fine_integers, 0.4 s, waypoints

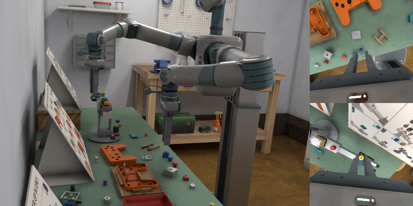R 657 -2 170, 0 0 -100, 56 -83 0, 19. L 327 434 72, 0 0 -100, 5 -100 0, 29. Base. Camera 491 1651 503, -9 -97 -22, -100 8 6
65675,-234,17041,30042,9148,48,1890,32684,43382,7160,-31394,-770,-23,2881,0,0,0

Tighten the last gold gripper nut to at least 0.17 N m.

65521,-299,17042,30395,-7784,33,0,32679,43382,7183,-31397,-770,-30,2881,0,-5,-4
